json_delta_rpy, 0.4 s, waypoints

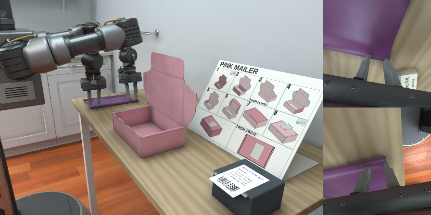R 360 -12 36, 0 17 -99, -100 1 0, 30. L 557 -18 36, 0 -17 -99, 100 -1 0, 30. Base. Camera 69 -1195 425, 46 82 -34, 87 -49 0

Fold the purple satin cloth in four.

{"right": {"position": {"x": 0.0, "y": 0.3, "z": -14.7}, "rotation": {"roll": -3.0, "pitch": 0.1, "yaw": 0.0}}, "left": {"position": {"x": -0.9, "y": 0.4, "z": -14.6}, "rotation": {"roll": 2.5, "pitch": -0.2, "yaw": 0.1}, "grip": 0.28}, "base": {"forward": 0.0, "left": 0.0, "turn_left": 0.1}}
